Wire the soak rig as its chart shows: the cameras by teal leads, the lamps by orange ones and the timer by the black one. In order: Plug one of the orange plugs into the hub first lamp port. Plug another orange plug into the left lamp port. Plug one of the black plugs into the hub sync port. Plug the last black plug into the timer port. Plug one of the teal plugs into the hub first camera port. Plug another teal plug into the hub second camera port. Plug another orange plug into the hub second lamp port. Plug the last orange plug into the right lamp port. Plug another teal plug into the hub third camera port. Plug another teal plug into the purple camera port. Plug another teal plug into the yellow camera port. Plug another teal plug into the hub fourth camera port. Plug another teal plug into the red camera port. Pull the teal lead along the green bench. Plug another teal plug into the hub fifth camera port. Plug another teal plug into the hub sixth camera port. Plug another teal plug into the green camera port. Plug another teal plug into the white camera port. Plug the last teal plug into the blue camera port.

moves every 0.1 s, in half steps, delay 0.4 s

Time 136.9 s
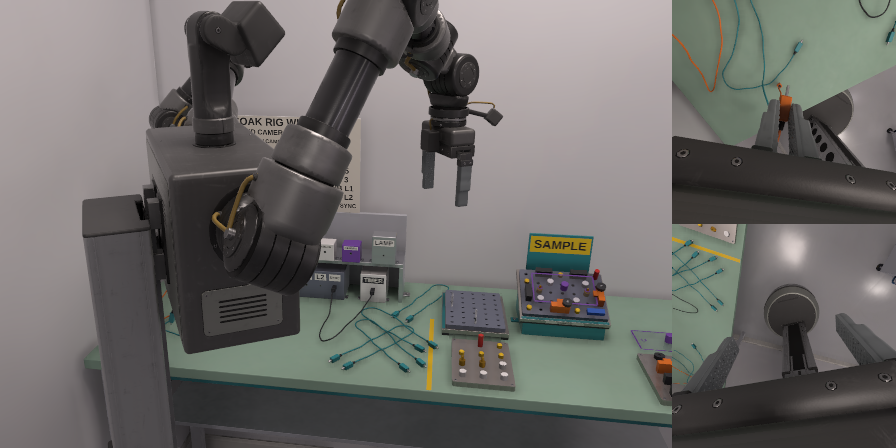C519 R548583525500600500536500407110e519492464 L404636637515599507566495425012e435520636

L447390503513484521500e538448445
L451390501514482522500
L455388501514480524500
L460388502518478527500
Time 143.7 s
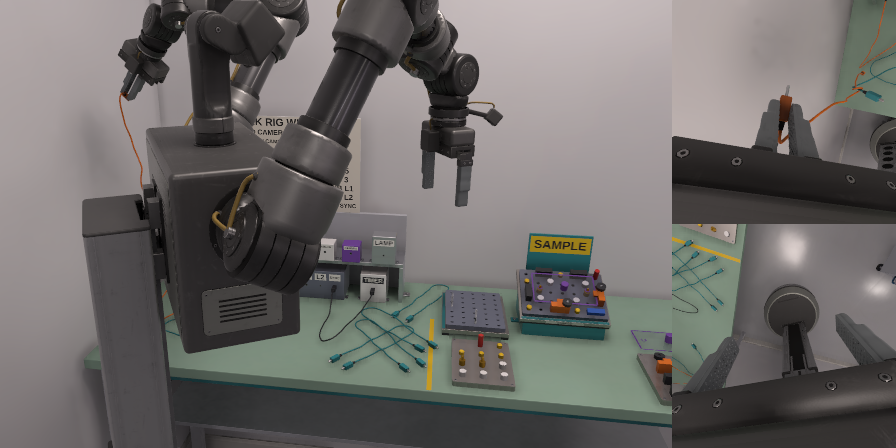C519 R548583525500600500536500407110e519492464 L370553639445578529573562472012e471502607

hold
hold
hold
hold
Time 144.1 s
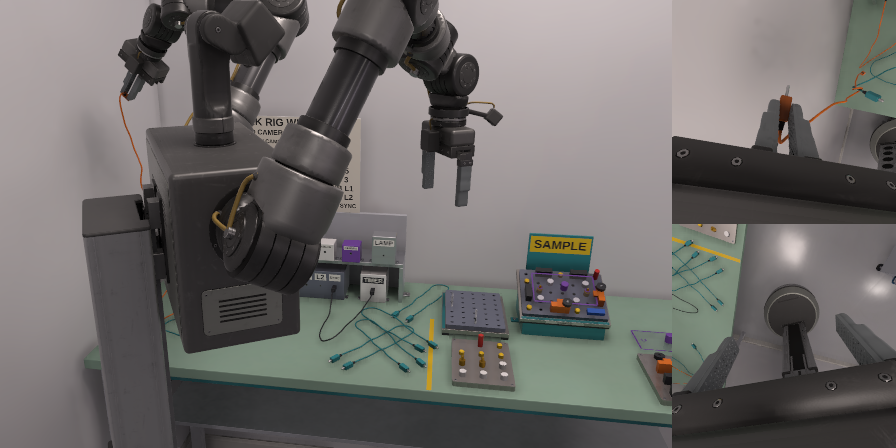C519 R548583525500600500536500407110e519492464 L370553639445578529573562472012e471502607

hold
hold
hold
hold
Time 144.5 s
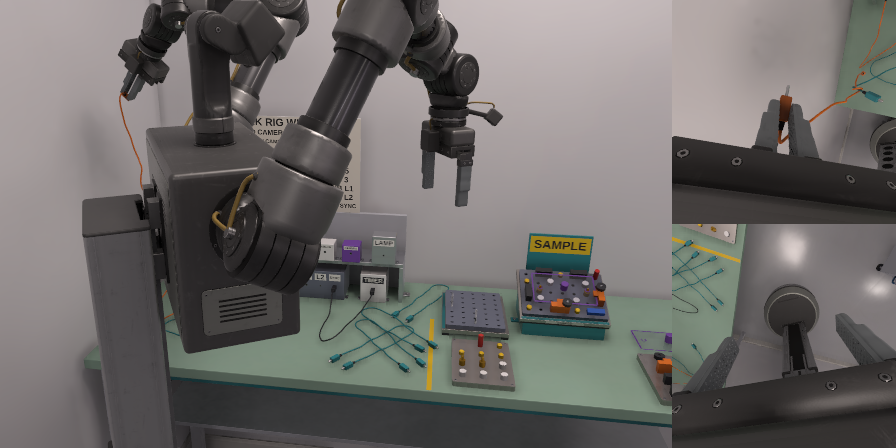C519 R548583525500600500536500407110e519492464 L370553639445578529573562472012e471502607

hold
hold
L499486492498498501500
L498474486e500488480
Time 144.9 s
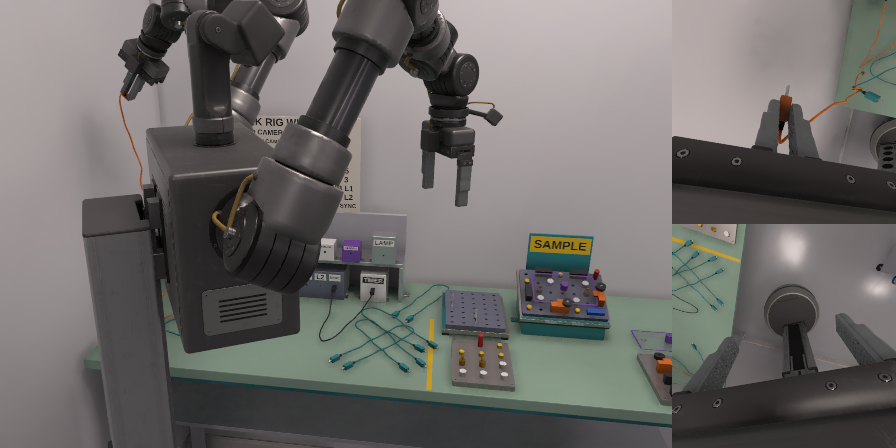C519 R548583525500600500536500407110e519492464 L370553639445578529573562472012e471502607

L499466481
L498466479
L498466479
L499466481
L497466482498498501500
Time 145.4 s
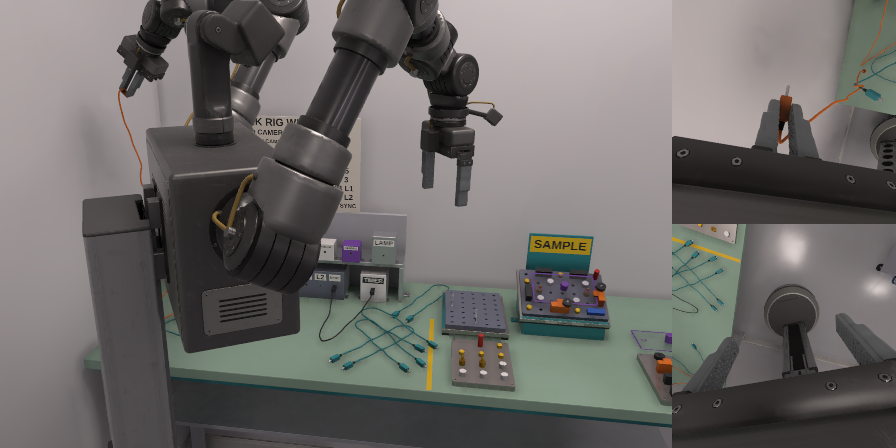C519 R548583525500600500536500407110e519492464 L369549638444578528573562472012e471500604

L497468482
L497468482
L499466481
L498466479
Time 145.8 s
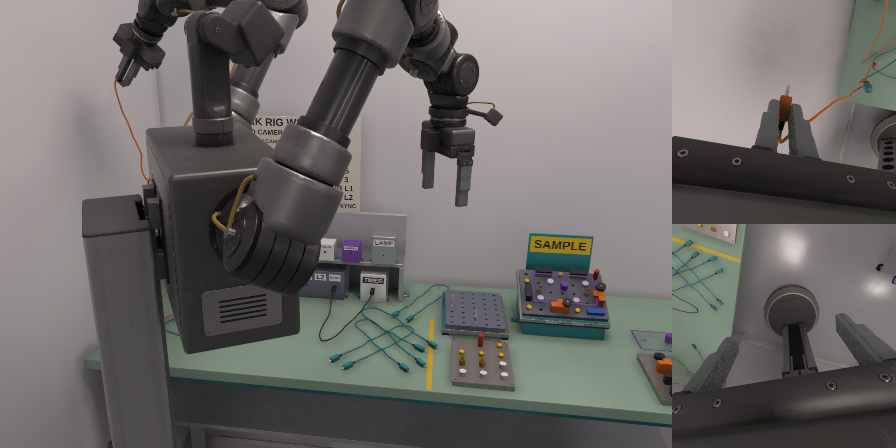C519 R548583525500600500536500407110e519492464 L369543634444578528573562473012e471498600

L499468481499498498500
L499480487
hold
hold
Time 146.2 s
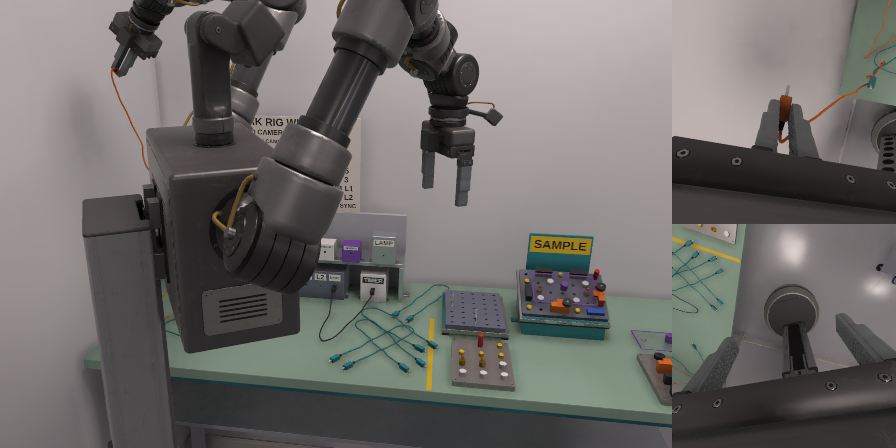C519 R548583525500600500536500407110e519492464 L369536630444578527573562473012e470496596

hold
hold
hold
hold
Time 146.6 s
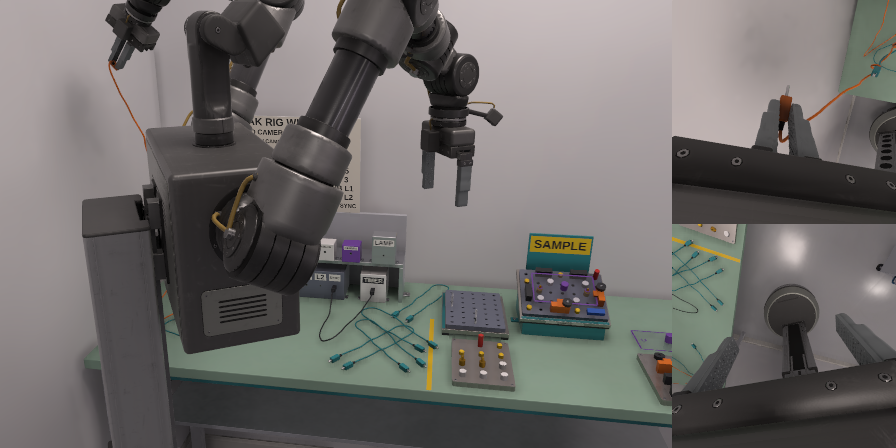C519 R548583525500600500536500407110e519492464 L368534628444579526574561473012e469495595

L499498498
hold
hold
hold
